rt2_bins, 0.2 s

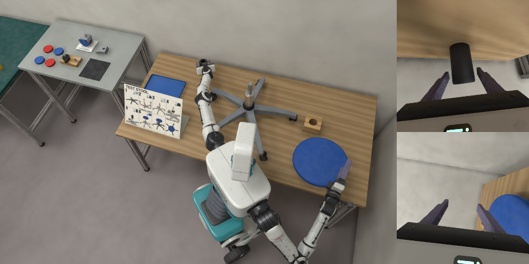R 577 -201 268, 86 50 0, 0 0 -100, 90. L 366 987 79, 28 84 -47, -95 32 0, 86. Base. Camera -278 -463 1806, 17 47 -87, 88 -47 -9

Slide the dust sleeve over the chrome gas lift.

0 128 128 128 128 128 128 76 128 128 121 128 128 128 83 128 128 128
